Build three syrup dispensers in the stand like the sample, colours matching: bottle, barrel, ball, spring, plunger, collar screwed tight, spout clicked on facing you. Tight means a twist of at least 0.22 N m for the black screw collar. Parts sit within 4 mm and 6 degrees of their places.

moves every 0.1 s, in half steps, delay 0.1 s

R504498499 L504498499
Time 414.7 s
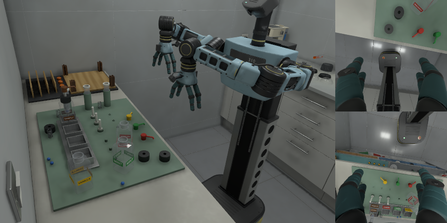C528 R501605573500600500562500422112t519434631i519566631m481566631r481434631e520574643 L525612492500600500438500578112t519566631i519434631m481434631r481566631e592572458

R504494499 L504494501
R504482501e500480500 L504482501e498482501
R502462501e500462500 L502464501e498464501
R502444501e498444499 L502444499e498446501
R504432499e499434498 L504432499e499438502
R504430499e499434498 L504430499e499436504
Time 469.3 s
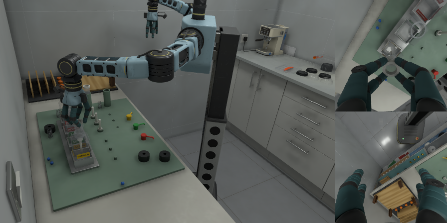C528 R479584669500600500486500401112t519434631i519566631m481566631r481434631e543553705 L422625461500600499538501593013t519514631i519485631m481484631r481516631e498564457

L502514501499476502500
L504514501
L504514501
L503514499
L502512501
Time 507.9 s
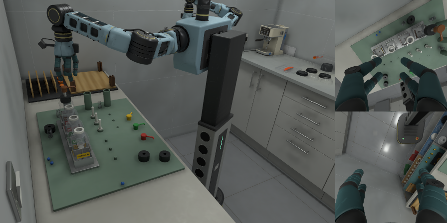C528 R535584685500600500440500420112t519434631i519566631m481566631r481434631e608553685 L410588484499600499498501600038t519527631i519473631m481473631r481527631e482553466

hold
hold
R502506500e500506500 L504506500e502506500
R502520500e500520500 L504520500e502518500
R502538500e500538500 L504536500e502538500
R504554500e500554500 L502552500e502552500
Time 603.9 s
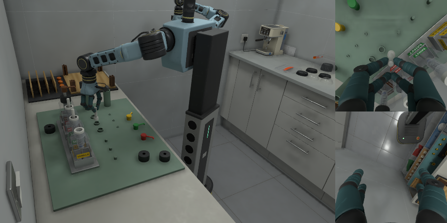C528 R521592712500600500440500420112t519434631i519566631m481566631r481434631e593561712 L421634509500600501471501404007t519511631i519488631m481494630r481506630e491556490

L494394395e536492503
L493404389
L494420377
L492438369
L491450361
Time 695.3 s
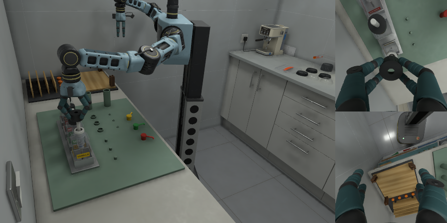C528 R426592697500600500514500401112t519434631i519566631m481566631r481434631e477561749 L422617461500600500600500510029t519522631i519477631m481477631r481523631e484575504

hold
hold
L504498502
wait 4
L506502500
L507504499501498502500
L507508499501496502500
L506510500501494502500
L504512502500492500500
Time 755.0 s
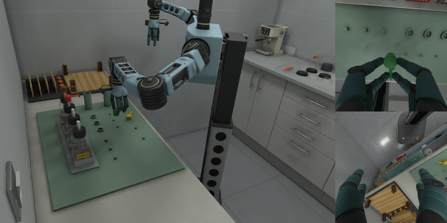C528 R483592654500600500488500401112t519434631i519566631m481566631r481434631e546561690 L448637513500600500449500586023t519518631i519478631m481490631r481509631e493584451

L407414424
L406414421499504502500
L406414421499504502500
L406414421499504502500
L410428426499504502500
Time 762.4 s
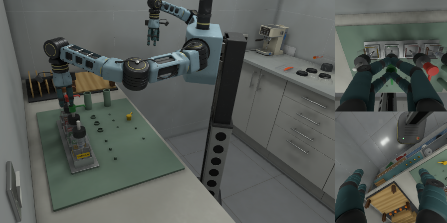C528 R483592654500600500488500401112t519434631i519566631m481566631r481434631e546561690 L405617482503600499456502590000t519505631i519493631m481494631r481506631e477576465

L503512499i500505498
L503516499m500505498r500496498
L501522498
L501526498t500498498m500504498
L499528497
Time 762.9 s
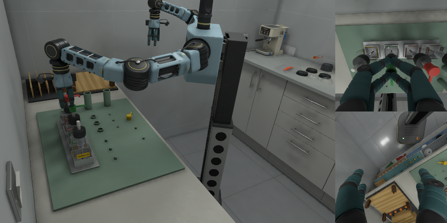C528 R483592655500600500488500401112t519434631i519566631m481566631r481434631e546561690 L405618482502600500456501590000t519505631i519493631m481494630r481506630e477576465

L499530497t500498499i500504498r500496499
L499534497
L498502496
L499502494
hold
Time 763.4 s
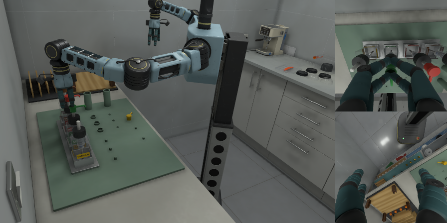C528 R484592655500600500488500401112t519434631i519566631m481566631r481434631e546561690 L406618482503600500456501590000t519506631i519493631m481493629r481506629e477576466

Lm500504499r500497499
hold
hold
L504492498r500498499
L503480499
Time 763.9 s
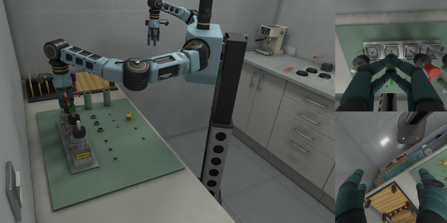C528 R483592654500600500488500401112t519434631i519566631m481566631r481434631e546561690 L405618482503600499456502590000t519506631i519493631m481493630r481506630e477576465

L503466499500500500500
L503458499
L504466501t500498499
L504478501
hold
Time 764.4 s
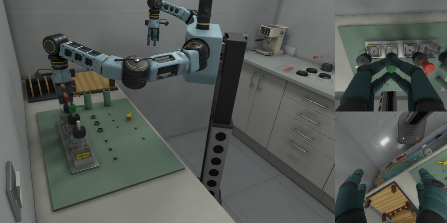C528 R483592654500600500488500401112t519434631i519566631m481566631r481434631e546561690 L405612482503600499456502590000t519506631i519493631m481493630r481507630e477574465

hold
hold
hold
L509482508500496500500t500501499i500501498m500501499r500499499
L519470522500490500500t500511501i500491500m500490501r500510501
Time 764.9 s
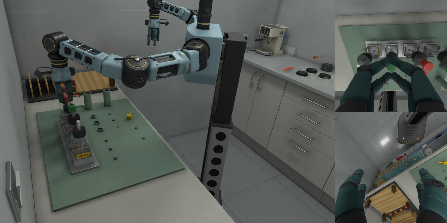C528 R483592654500600500488500401112t519434631i519566631m481566631r481434631e546561690 L405612482503600499456502590000t519506631i519493631m481493630r481507630e477573465

L538478550500480500500t500521501i500480501m500479501r500521501
L558500578499472502500t500522501i500478501m500477501r500523501
L572526597500468500500m500484500r500516500
R503500499 L578542606502466501500
L579552607503464499500
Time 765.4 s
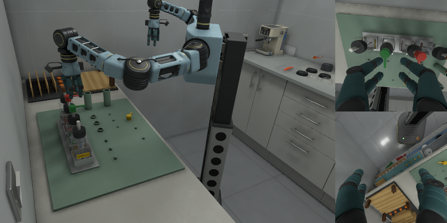C528 R483592654500600500488500401112t519434631i519566631m481566631r481434631e546561690 L414611495502600499443502582041t519529632i519472631m481471631r481528631e480576462

L579558607503464499500t500500499i500499500
L578562606503464499500
L577564604501464498500t500499500
L577566604500464500500i500501500m500501500r500499500
L577566604502464501500
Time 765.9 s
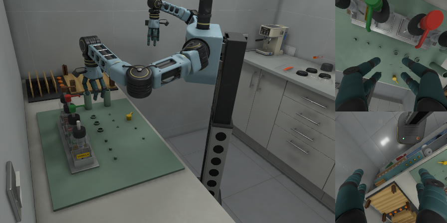C528 R483592654500600500488500401112t519434631i519566631m481566631r481434631e546561690 L429623516501600499424501565043t519530631i519470631m481470631r481530631e480584463

L576566605502464501500
L574566604503464499500
L575566602503464499500
L575566602502464501500
L575566602502464501500
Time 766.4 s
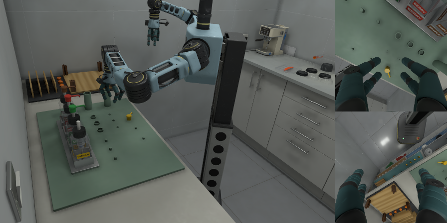C528 R483592654500600500488500401112t519434631i519566631m481566631r481434631e546561690 L444636537501600500410501544042t519529631i519471631m481471631r481529631e478592471

L573568599500464500500
L566570588500466500500
L556570574500470500500
L538564550502478501500
L522552527502486501500
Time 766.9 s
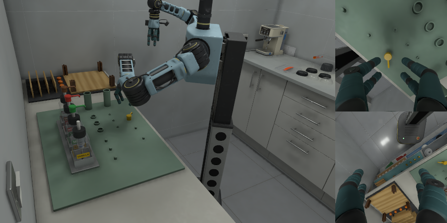C528 R483592654500600500488500401112t519434631i519566631m481566631r481434631e546561690 L456650556500600499402501522042t519529631i519471631m481471631r481529631e476602483

L510532510502492501500
hold
hold
hold
hold
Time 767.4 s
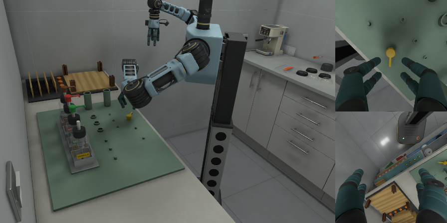C528 R483592654500600500488500401112t519434631i519566631m481566631r481434631e546561690 L458656558500600500401500517042t519529631i519471631m481471631r481529631e477604484

hold
L502500497
L501500496
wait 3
L503516495500502500500
L503536495500504500500
L505554493500506500500
L503562495
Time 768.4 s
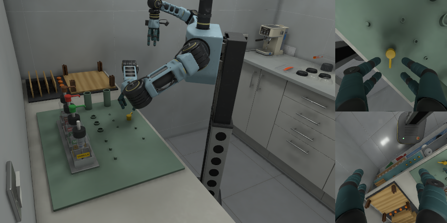C528 R483592654500600500488500401112t519434631i519566631m481566631r481434631e546561690 L458659558500600500402500518042t519529631i519471631m481471631r481529631e478605484

L502560497
L504548498
L504530498
hold
L501504498
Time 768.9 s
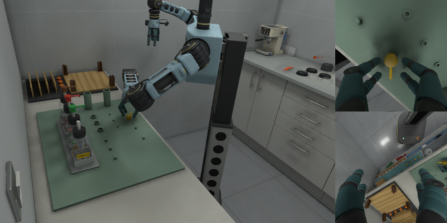C528 R483592654500600500488500401112t519434631i519566631m481566631r481434631e546561690 L459669557500600500402500520042t519529631i519471631m481471631r481529631e480608484

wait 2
L501500498
Lt500495500i500505500m500505500r500495500
hold
Lt500494500i500505500m500505500r500495500
Lt500494500i500505500m500505500r500495500
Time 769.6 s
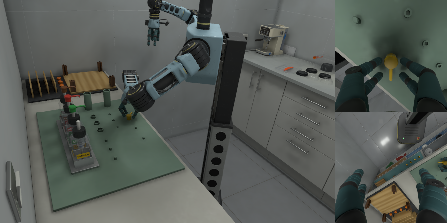C528 R483592654500600500488500401112t519434631i519566631m481566631r481434631e546561690 L458670557500600500402500520033t519525631i519475631m481475631r481525631e480608484

Lt500494500i500505500m500505500r500495500
Lt500494500i500505500m500505500r500495500
Lt500497500i500502500m500505500r500495500
Lt500500499i500500499m500505500r500495500
Lm500505500r500495500
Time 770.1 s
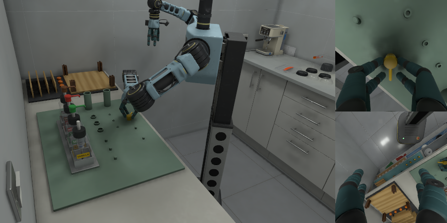C528 R483592654500600500488500401112t519434631i519566631m481566631r481434631e546561690 L458670557500600500402500520026t519520632i519478631m481482631r481518631e480608484

Lm500505500r500495500
Lm500505500r500495500
Li500499500m500505500r500495500
Lt500501500m500505500r500495500
Lm500505500r500495500
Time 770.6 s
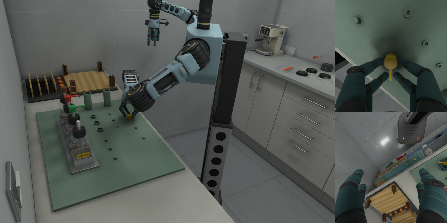C528 R483592654500600500488500401112t519434631i519566631m481566631r481434631e546561690 L458670557500600500402500520027t519520631i519477631m481489631r481511631e480608484

Lm500505500r500495500
Lt500498499i500504499m500504498r500496498
Lt500494499i500509498m500509496r500492496
Lt500491497i500513496m500513493r500487493
L502486497500502500500
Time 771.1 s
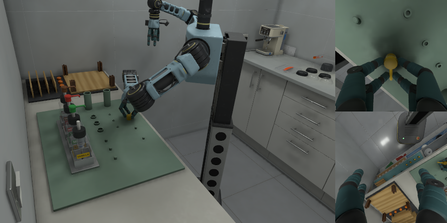C528 R483592654500600500488500401112t519434631i519566631m481566631r481434631e546561690 L458670557500600500402500520023t519519630i519479630m481490631r481510631e480608484

L501464496500504500500t500493498
L495436479500510500500
L486416454501518498500
L476408425501524498500t500494498
L467410403500528500500
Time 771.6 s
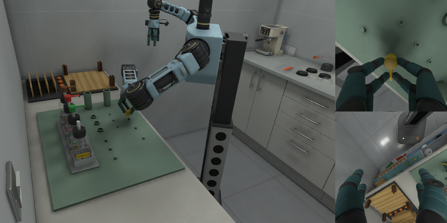C528 R483592655500600500488500401112t519434631i519566631m481566631r481434631e546561690 L456658552500600500404500528023t519519630i519479630m481490631r481509631e479602478

L463416388500530500500
L462420382500530500500
L462422379500532500500
L462424379498532499500
L461424379498532499500
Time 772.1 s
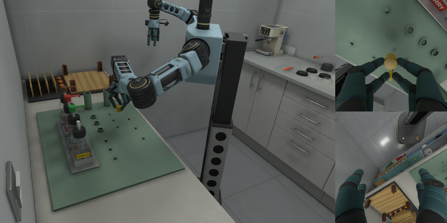C528 R483592654500600500488500401112t519434631i519566631m481566631r481434631e546561690 L448642529500600501412500548023t519519630i519479630m481490631r481509631e484591461

L461424379498530499500
L460424381500530500500
L460424381500530500500
L462424382500530500500
L461426379498530499500
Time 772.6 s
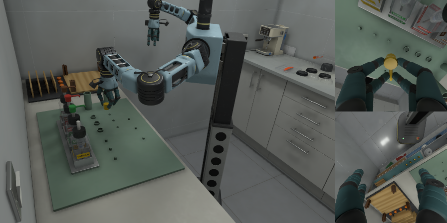C528 R483592654500600500488500401112t519434631i519566631m481566631r481434631e546561690 L440626505500600501424500565023t519519630i519479630m481490631r481509631e493581450

L461428379499532502500
L461432376499532502500
L459438375499532502500
L459446372497530501500
L459462375498530499500
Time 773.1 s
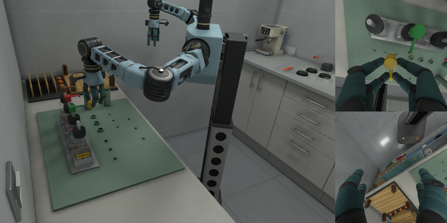C528 R483592654500600500488500401112t519434631i519566631m481566631r481434631e546561690 L431613480500600501440500580023t519519630i519479630m481490631r481509631e498575446

L463484385498528499500
L473508409497522501500m500512495r500489495
L482528444499514502500
L494532474
hold
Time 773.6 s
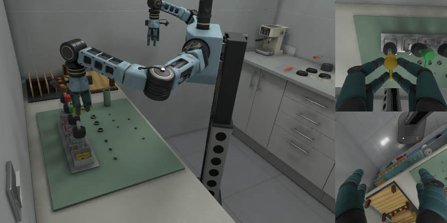C528 R483592654500600500488500401112t519434631i519566631m481566631r481434631e546561690 L426613464501600501452500588023t519519630i519479630m481490631r481509631e498575446

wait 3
L502500501
hold
L503500502
L502500504
hold
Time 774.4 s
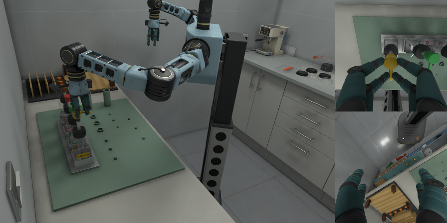C528 R483592654500600500488500401112t519434631i519566631m481566631r481434631e546561690 L426616463501600501452500588023t519519630i519479630m481490631r481509631e499575446

hold
hold
hold
L503500499498502499500
L503502499501504496500
L503502499500504493500
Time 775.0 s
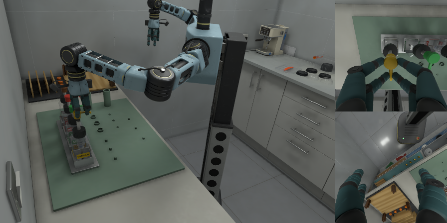C528 R483592654500600500488500401112t519434631i519566631m481566631r481434631e546561690 L426616463501600500453500588023t519519630i519479630m481490631r481509631e498575446

L500502500501504491500
L500504500500504493500
L500508500
L503512499
L503512499
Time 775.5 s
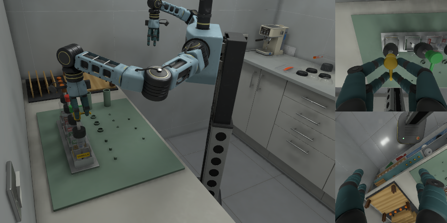C528 R483592654500600500488500401112t519434631i519566631m481566631r481434631e546561690 L425617463506600501455502589023t519519630i519479630m481490631r481509631e496576447

L503512499
L503512499
L503514499
L503514499
L502514501
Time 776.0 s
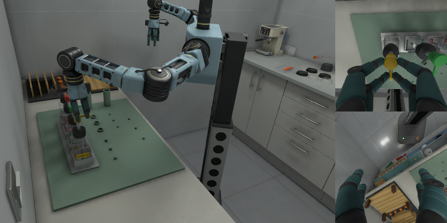C528 R483592654500600500488500401112t519434631i519566631m481566631r481434631e546561690 L425620463506600501455502589023t519519630i519479630m481490631r481509631e497577447

L502514501
L502510501
L503506499t500493498i500511496m500511495r500490496
hold
hold
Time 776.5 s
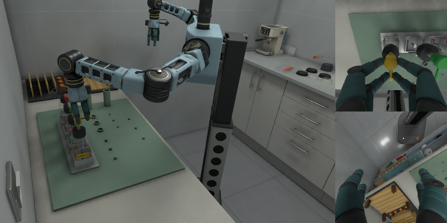C528 R483592654500600500488500401112t519434631i519566631m481566631r481434631e546561690 L426622463506600500455502589022t519518630i519480630m481490631r481509631e497577447

hold
Lt500495499i500508498m500508497r500492497
Lt500498499i500503499m500503499r500497499
Lt500501500i500499500m500499500r500501500
Lt500503500i500497500m500497500r500503500
Lt500505500i500495500m500495500r500505500
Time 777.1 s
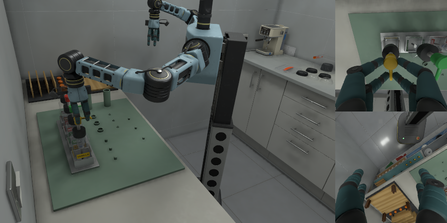C528 R483592654500600500488500401112t519434631i519566631m481566631r481434631e546561690 L426622463506600500455502589026t519520630i519478630m481489631r481511631e497577447

Lt500509501i500491501m500483500r500517500
Lt500505501i500494501m500486500r500515500
Li500499501r500511500
L503496502
L503484502
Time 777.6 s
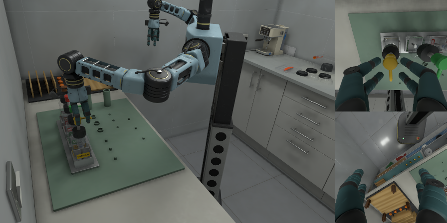C528 R483592654500600500488500401112t519434631i519566631m481566631r481434631e546561690 L426622463506600500455502589038t519527631i519472631m481474631r481526631e497577447

L502472501
L503466499
L503468499
L503478499
hold
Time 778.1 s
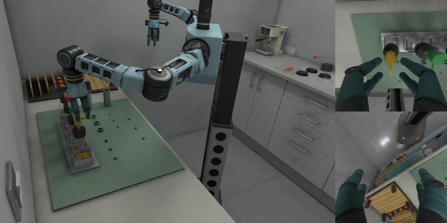C528 R483592654500600500488500401112t519434631i519566631m481566631r481434631e546561690 L426617463506600500455502589037t519527631i519473631m481474631r481527631e496576447

hold
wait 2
L500498500t500495500i500505500m500505500r500495500
L497498498
L493498495t500495500i500505500m500505500r500495500
L492498494t500495500i500505500m500505500r500495500
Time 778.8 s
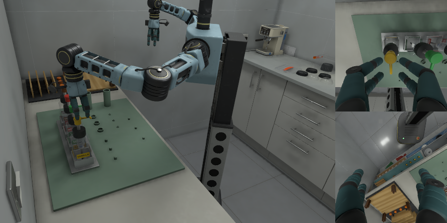C528 R483592654500600500488500401112t519434631i519566631m481566631r481434631e546561690 L425616463506600501455502589029t519522631i519477631m481477631r481523631e495576448

L491498496t500495500i500505500m500505500r500495500
L489498495t500495500i500505500m500505500r500495500
L490498493t500495500i500505500m500505500r500495500
L490498493t500495500i500505500m500505500r500495500
L490498493t500495500i500505500m500505500r500495500
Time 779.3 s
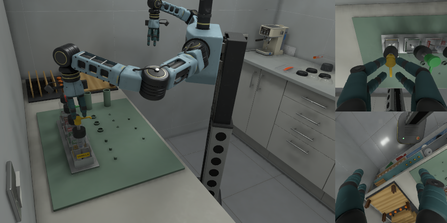C528 R483592654500600500488500401112t519434631i519566631m481566631r481434631e546561690 L423616462506600501455502589015t519515631i519484631m481484631r481516631e493576449

L491498496t500495500i500505500m500505500r500495500
L490498493t500495500i500505500m500505500r500495500
L492498494500500500500t500495500i500505500m500505500r500495500
L490498493t500495500i500505500m500505500r500495500
L491498496t500496500i500505500m500505500r500495500
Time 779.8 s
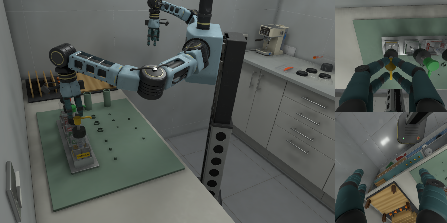C528 R483592654500600500488500401112t519434631i519566631m481566631r481434631e546561690 L420616460506600501455502589001t519507631i519491631m481491631r481509631e491576451

L489498495t500499499i500502499m500502499r500498499
L490498493t500493497i500510496m500510496r500490496
L492500494t500495498i500506497m500506497r500494497
L497506498t500496499m500505498
L500510500r500495498
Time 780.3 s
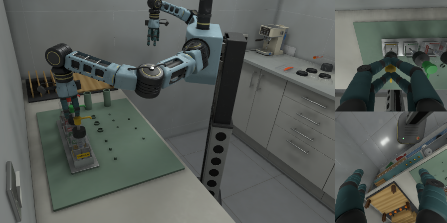C528 R483592654500600500488500401112t519434631i519566631m481566631r481434631e546561690 L418616459506600501455502589000t519505631i519493631m481494631r481506631e489576452

L503512499
L503512499
L503512499i500505498r500495498
L503514499m500504498r500496498
L503518499
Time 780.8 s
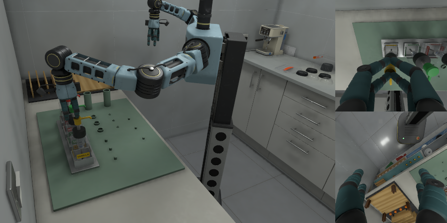C528 R483592654500600500488500401112t519434631i519566631m481566631r481434631e546561690 L418618459506600501455502589000t519505631i519493631m481494631r481506631e489577452

L501522498t500497498
L499526497
L501530496t500498499
L501532496i500504498m500503499r500496499
L501536496r500496499
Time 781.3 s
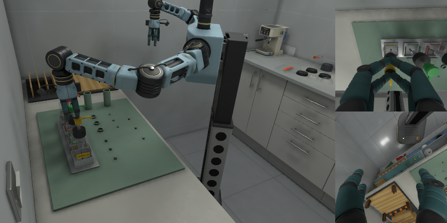C528 R483592655500600500488500401112t519434631i519566631m481566631r481434631e546561690 L418619460506600501455502589000t519505631i519493631m481495629r481506629e489577453

L499502494500500500500m500502500
Lr500498500
R497498493
Lm500502500r500499500
hold
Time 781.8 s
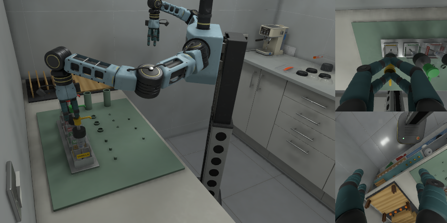C528 R483592654500600500488500401112t519434631i519566631m481566631r481434631e546561690 L417619459506600501455502589000t519506631i519493631m481494629r481506629e489577453

Lm500501500
L504498501
L503488499
L503474499
L503460499m500502499
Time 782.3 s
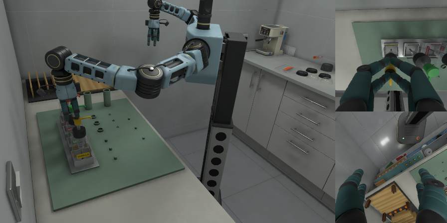C528 R483592654500600500488500401112t519434631i519566631m481566631r481434631e546561690 L417618459506600501455502589000t519506631i519493631m481493630r481507630e489576452

L504460501
L504472501
Lt500498499
hold
hold
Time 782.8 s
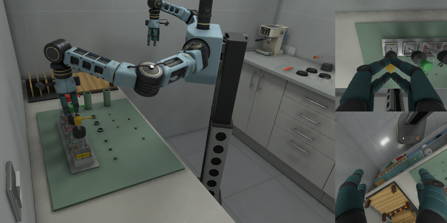C528 R483592654500600500488500401112t519434631i519566631m481566631r481434631e546561690 L418612459506600501455502589000t519506631i519493631m481493630r481507630e489575453

hold
L511476502i500503498
L522454503t500504500i500498499m500497500r500503500
L553432505t500516501i500486501m500485502r500515502
L583424506t500524500i500478501m500477501r500523501
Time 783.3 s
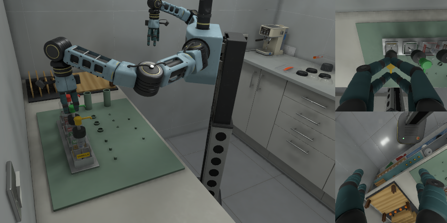C528 R483592654500600500488500401112t519434631i519566631m481566631r481434631e546561690 L419608459506600501455502589000t519508631i519492630m481492630r481508630e490573451

L609424507t500520500i500480501m500479501r500521501e574476449
Re500498500 L622430509m500487500r500513500e589466447
L624444510m500495500e592466454
L617460510t500501500r500501500e588472463
L591484509e570484475
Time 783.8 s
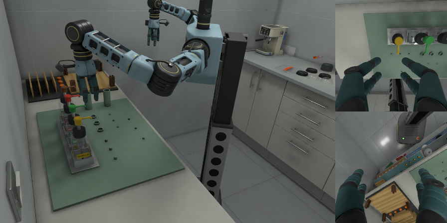C528 R483592654500600500488500401112t519434631i519566631m481566631r481434631e546561690 L440594461505600500455502589044t519530631i519470632m481470631r481530631e508568441

L562506506t500499500
Li500501500
L516510501m500501500r500499500
hold
hold
